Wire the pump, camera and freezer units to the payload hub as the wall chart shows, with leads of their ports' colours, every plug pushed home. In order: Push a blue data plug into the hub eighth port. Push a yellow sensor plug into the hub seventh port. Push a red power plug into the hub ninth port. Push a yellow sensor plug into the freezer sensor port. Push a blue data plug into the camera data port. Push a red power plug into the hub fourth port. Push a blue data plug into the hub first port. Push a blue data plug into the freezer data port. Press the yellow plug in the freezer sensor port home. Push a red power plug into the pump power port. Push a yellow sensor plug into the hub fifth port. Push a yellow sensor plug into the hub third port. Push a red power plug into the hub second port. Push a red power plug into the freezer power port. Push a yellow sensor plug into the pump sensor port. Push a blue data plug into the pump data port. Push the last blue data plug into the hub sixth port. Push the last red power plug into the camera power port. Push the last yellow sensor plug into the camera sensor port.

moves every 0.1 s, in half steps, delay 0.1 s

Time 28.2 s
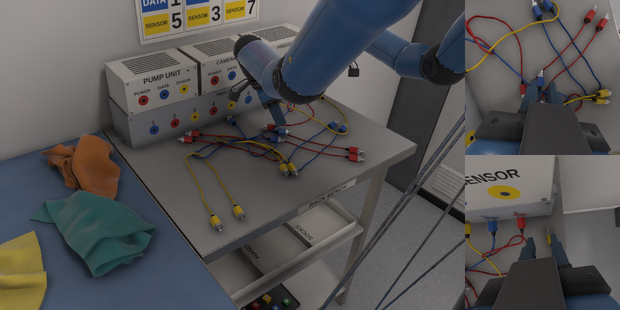C536 R572643549473591532576500565032e619584456 L536644489542590505512500401023e533574411

R513504502
hold
hold
R498512504
R495526508
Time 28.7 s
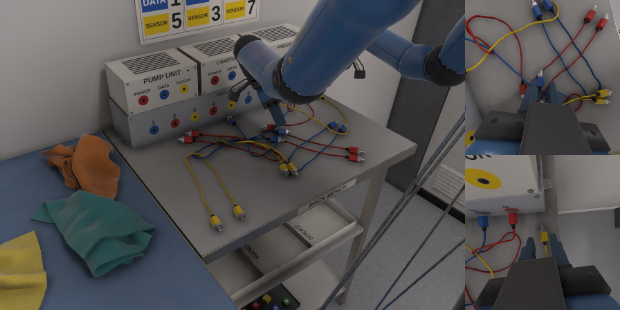C536 R575644549472591532575500566032e621585456 L536644489542590505512500401023e533574411

R495532508
R496530505
R497528502
R498522501
R500516500
